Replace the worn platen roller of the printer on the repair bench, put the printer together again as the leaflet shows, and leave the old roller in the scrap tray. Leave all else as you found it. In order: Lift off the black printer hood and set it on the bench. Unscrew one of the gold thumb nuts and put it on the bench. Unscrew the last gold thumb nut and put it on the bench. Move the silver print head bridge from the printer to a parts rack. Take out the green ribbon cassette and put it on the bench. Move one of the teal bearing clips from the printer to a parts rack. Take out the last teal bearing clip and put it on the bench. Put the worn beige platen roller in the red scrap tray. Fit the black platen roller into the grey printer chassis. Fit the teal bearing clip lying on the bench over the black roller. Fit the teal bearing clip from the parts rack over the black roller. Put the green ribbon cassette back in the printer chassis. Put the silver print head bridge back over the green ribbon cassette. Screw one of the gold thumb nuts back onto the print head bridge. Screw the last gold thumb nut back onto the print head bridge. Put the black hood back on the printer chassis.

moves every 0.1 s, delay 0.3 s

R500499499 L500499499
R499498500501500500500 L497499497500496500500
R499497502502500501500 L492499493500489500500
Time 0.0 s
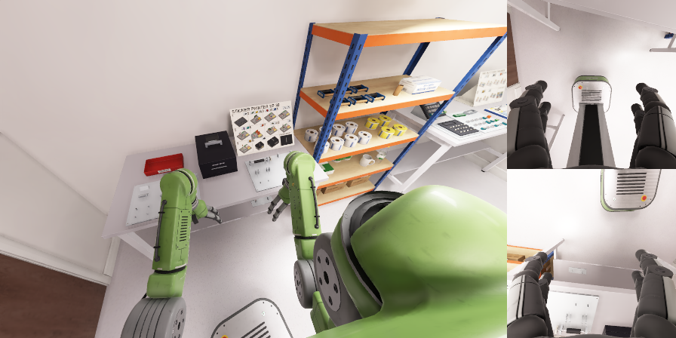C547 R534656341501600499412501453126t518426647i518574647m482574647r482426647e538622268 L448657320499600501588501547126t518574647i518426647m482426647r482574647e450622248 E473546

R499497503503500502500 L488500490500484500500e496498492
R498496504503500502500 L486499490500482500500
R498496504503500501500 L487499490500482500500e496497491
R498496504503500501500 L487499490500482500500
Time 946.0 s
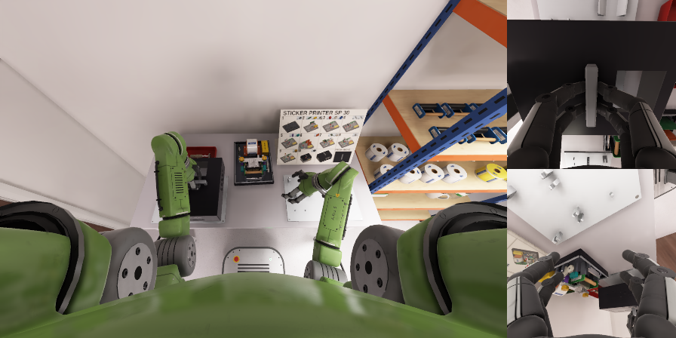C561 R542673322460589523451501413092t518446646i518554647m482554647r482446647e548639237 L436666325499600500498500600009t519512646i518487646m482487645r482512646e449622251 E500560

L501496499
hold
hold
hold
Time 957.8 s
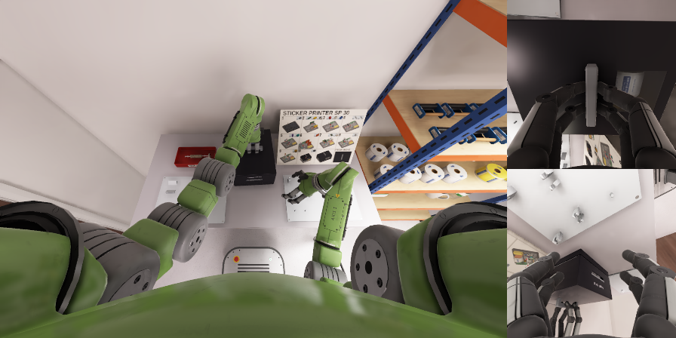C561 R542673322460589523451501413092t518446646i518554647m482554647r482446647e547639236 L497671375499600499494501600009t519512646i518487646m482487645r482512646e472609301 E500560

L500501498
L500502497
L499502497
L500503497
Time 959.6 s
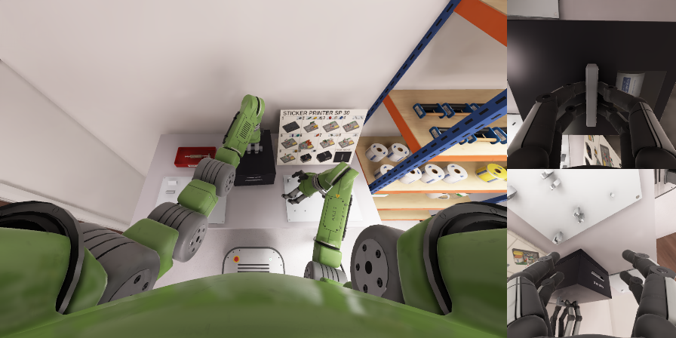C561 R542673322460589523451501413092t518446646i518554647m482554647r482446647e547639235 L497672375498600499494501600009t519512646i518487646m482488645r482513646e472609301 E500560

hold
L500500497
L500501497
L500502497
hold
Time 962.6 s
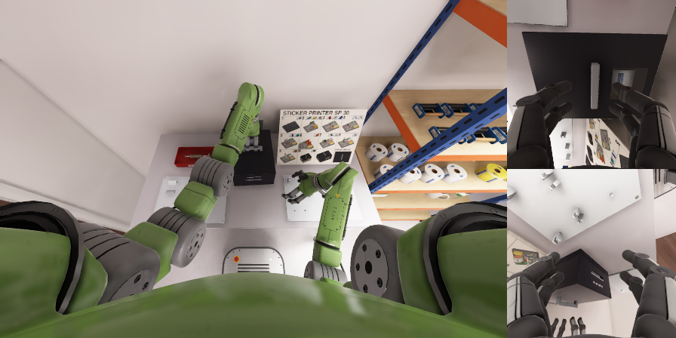C561 R542673322460589523451501413092t518446646i518554647m482554647r482446647e547639236 L495658373499600500494500600059t519538646i518463646m482462646r482537646e471606300 E500560

L479494481
L477498480
L477499479499501500500
L477500479
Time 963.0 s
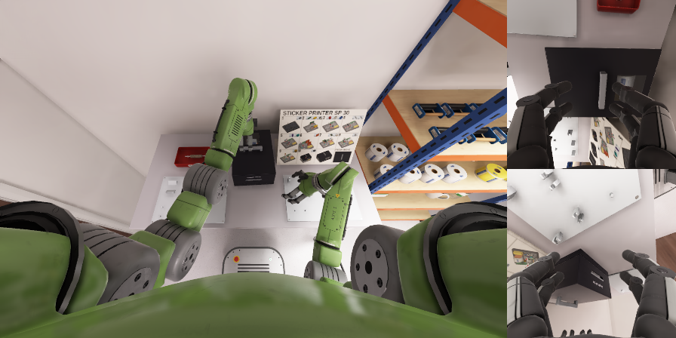C561 R542673322460589523451501413092t518446646i518554647m482554647r482446647e547639236 L489651367499600500494500600059t519538646i518463646m482462646r482537646e467606295 E500560

L477500478
L477500478
L477499479
L478499479
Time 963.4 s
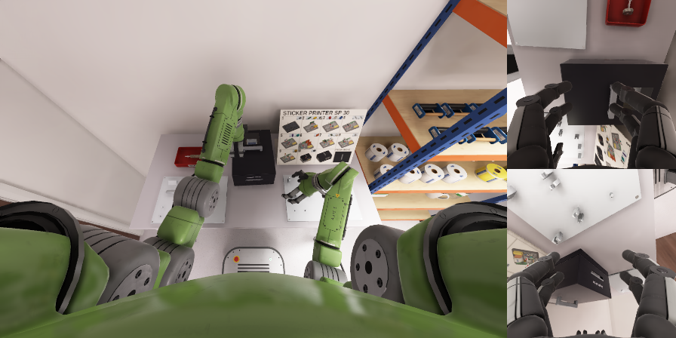C561 R542673322460589523451501413092t518446646i518554647m482554647r482446647e547639236 L480650358499600500495500600059t519538646i518463646m482462646r482537646e462609287 E500560

L477499479499501501500
L477500478
L477500479
L477500479
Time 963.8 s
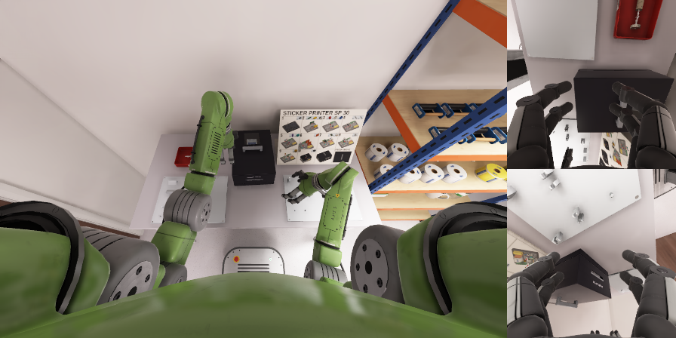C561 R542673322460589523451501413092t518446646i518554647m482554647r482446647e547639236 L471650350499600500495500600059t519538646i518463646m482462646r482537646e458610278 E500560

L477499479499501500500
L477499480
L478500480
L478500479e494504482
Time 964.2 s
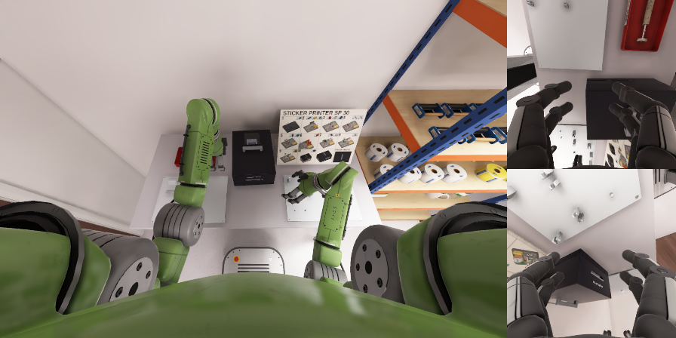C561 R542673322460589523451501413092t518446646i518554647m482554647r482446647e548639237 L462650342499600500496500600059t519538646i518463646m482462646r482537646e454611269 E500560

L478500479
L477500479500501501500
L477499478e496502482
Re500497499 L478499478
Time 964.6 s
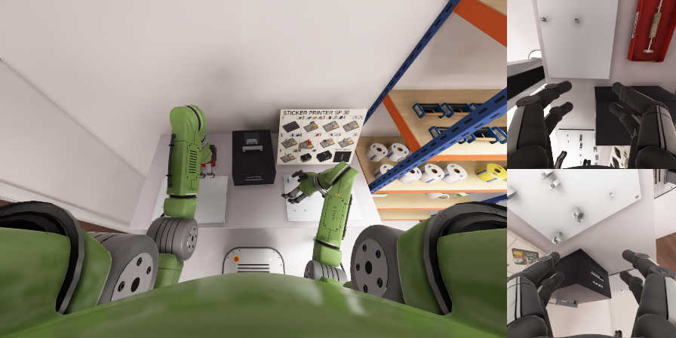C560 R542672323460589523451501413092t518446646i518554647m482554647r482446647e548639237 L453649334499600500497500600059t519538646i518463646m482462646r482537646e451611261 E500560

L480500479499500500500e498503485
L484500484
L491501491
hold
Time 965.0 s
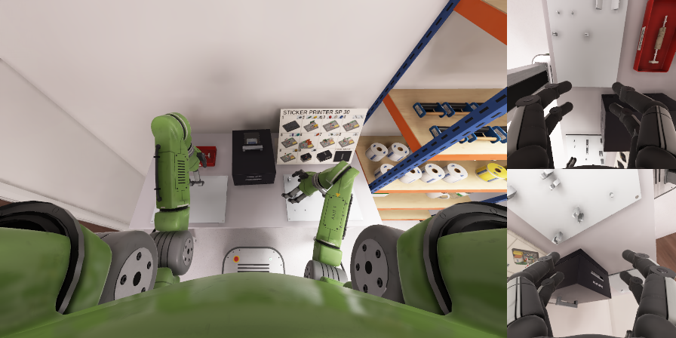C560 R542672323460589523451501413092t518446646i518554647m482554647r482446647e548639237 L443649325499600500498500600059t519538646i518463646m482462646r482537646e450613253 E500560

hold
hold
hold
hold
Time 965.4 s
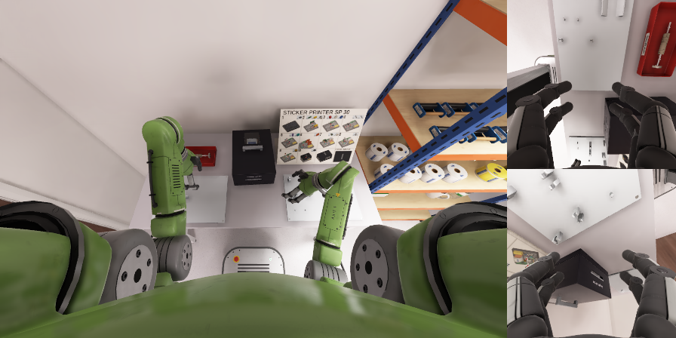C560 R542672323460589523451501413092t518446646i518554647m482554647r482446647e548639237 L440648322499600500498500600059t519538646i518463646m482462646r482537646e450612250 E500560

hold
hold
L501500499
hold
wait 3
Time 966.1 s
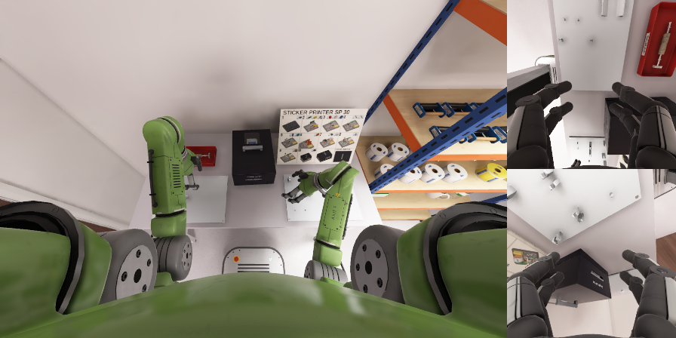C560 R542672323460589523451501413092t518446646i518554647m482554647r482446647e548639237 L440649322499600499498501600059t519538646i518463646m482462646r482537646e450612250 E500560

hold
hold
hold
hold
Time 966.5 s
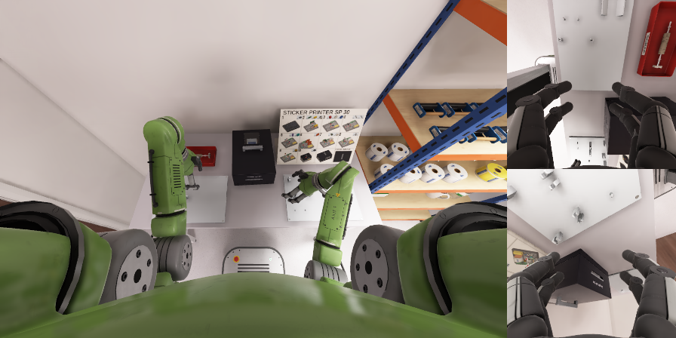C560 R542672323460589523451501413092t518446646i518554647m482554647r482446647e548639237 L441649322499600499498501600059t519538646i518463646m482462646r482537646e449612250 E500560

hold
hold
hold
hold
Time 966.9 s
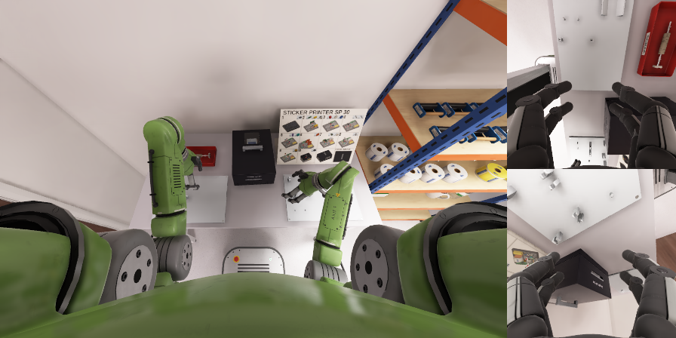C560 R542672323460589523451501413092t518446646i518554647m482554647r482446647e548639237 L441649322499600499498501600059t519538646i518463646m482462646r482537646e450612250 E500560

done
